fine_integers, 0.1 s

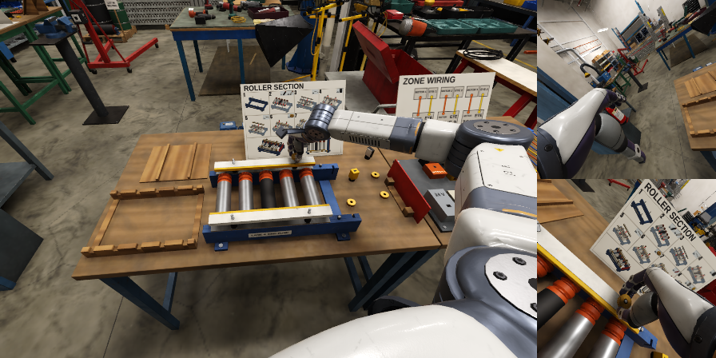R 620 -396 135, 0 1 -100, 98 -21 0, 22, tips 15 28 124, 25 64 125, 6 66 125, -10 43 56, -22 42 51. L 441 396 484, 42 0 -91, -91 0 -42, 96, tips 15 12 123, 21 -106 124, 4 -106 125, -13 -107 122, -28 -104 102. Base. Camera 122 -36 656, 61 -31 -72, -45 -89 0
62041,-39580,13480,-24437,-19652,-49,2152,1549,2808,12392,2461,6363,12544,575,6558,12526,-979,4259,5598,-2222,4208,5070,44133,39604,48403,-19793,19824,-4399,9600,1502,1198,12309,2111,-10566,12423,399,-10620,12530,-1255,-10689,12154,-2815,-10437,10222,0,0,0

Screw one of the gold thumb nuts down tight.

61902,-39635,13480,-28211,-13793,56,633,1749,5408,11492,2161,4863,12044,575,5159,12026,-988,4234,5618,-2197,4235,5075,44104,39530,48432,-19786,19820,-4402,9600,1501,1196,12309,2111,-10563,12424,399,-10617,12531,-1256,-10692,12153,-2816,-10435,10223,1,5,-2
